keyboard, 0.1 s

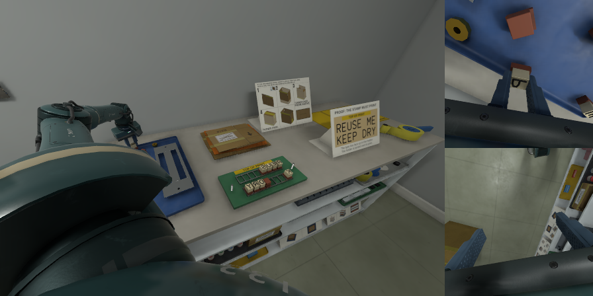R 429 220 -116, 0 100 0, -72 0 70, 110. L -468 464 624, -18 97 16, -66 0 -75, 24. Base. Head 44 38. Camera 1368, 0 61 79, 100 0 0

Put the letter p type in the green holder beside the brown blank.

L> d10 r18 w3 q1 x13
